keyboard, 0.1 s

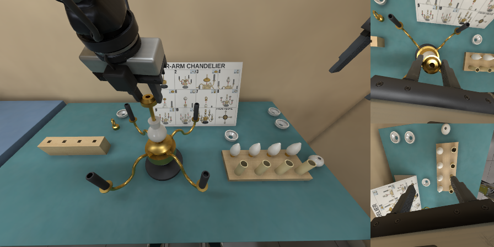R 351 119 243, 8 98 20, 19 19 -97, 76. L -85 162 244, 6 92 38, 99 -1 -14, 39. Base. Head 0 46. Camera 475, 0 72 70, 100 0 0

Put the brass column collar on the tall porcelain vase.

L> f11 x39
